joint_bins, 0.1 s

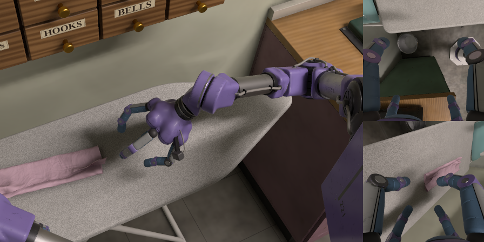R joints -5 48 133 66 -95 97, 540 -329 995, 61 8 -79, 65 -62 44, 90, tips 0 -55 179, 55 0 179, 0 54 179, -55 0 179. L joints 72 -16 38 53 -145 139, 763 62 1087, 0 0 -100, -38 -92 0, 195, tips 0 110 179, 110 0 179, 0 -110 179, -110 0 179. Camera 521 398 2136, -7 -58 -81, -100 -1 9

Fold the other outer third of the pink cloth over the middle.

done
